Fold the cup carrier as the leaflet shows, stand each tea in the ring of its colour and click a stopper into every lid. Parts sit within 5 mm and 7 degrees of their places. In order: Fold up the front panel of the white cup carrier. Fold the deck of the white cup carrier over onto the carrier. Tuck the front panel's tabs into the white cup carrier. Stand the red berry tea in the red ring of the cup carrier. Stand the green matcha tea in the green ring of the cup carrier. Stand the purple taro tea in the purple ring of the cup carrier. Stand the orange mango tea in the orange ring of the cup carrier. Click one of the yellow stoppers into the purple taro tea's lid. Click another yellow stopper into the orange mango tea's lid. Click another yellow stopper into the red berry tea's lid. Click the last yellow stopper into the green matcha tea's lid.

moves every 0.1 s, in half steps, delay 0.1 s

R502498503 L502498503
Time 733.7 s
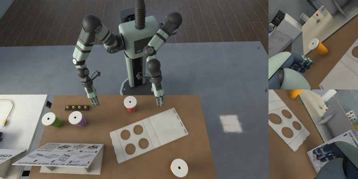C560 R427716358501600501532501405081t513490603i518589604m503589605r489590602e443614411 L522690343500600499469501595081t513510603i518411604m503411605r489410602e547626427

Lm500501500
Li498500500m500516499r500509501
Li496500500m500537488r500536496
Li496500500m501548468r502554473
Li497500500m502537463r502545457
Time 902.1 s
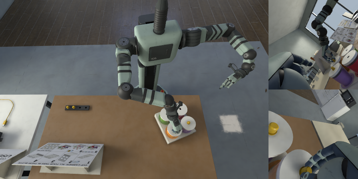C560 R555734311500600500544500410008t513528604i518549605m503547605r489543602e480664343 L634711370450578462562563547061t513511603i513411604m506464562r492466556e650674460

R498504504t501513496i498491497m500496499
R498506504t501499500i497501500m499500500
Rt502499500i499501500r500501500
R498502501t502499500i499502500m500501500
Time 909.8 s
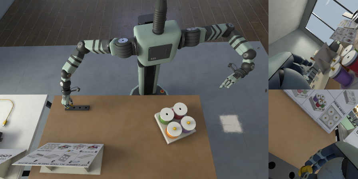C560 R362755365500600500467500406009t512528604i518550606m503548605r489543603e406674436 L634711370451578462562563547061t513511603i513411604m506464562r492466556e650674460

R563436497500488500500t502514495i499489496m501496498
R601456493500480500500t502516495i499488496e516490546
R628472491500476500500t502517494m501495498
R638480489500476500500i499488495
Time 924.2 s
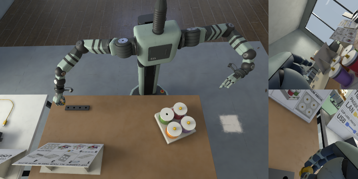C560 R351747365500600499444500417008t512528604i518548605m503549605r489543602e406673435 L634711370451578462562563547061t513511603i513411604m506464562r492466556e650674460

R630472483500480500500
R641480483502478499500
R641484483502478499500e511502526
R640486481499478498500
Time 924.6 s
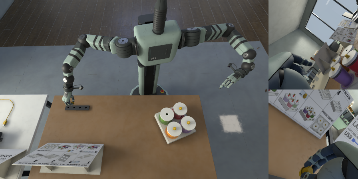C560 R377738361499600500456500410008t512528604i519548605m503549605r489543602e409670445 L634711370451578462562563547061t513511603i513411604m506464562r492466556e650674460

R638486480499478498500
R639486482500478500500
R638486480500478500500
R639486482501478497500
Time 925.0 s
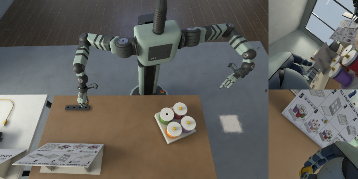C560 R406735357499600500471500404008t512528604i519548605m503549605r489543602e410670447 L634711370451578462562563547061t513511603i513411604m506464562r492466556e650674460

R634486478501478497500
R621486460500478500500
R608486442500478500500
R612484430500478500500t503515494i498489495
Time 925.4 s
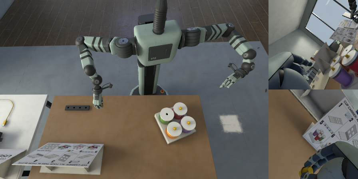C560 R433733351500600500486500401008t512528604i519548605m503549605r489543602e405668434 L634711370450578462562563547061t513511603i513411604m506464562r492466556e650674460

R625484429500480500500
R642484438500480500500
R657484450500478500500
R667484472500478500500
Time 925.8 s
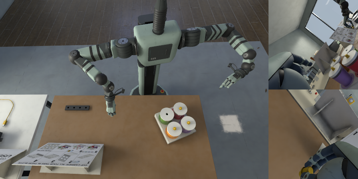C560 R459730337500600500501500400008t513528604i518548605m503549605r489543602e405664398 L634711370451578462562563547061t513511603i513411604m506464562r492466556e650674460

R670484491500480500500
R666482512500480500500e659432346
R655482526498478501500e682402384
R636484540498478501500e683394427
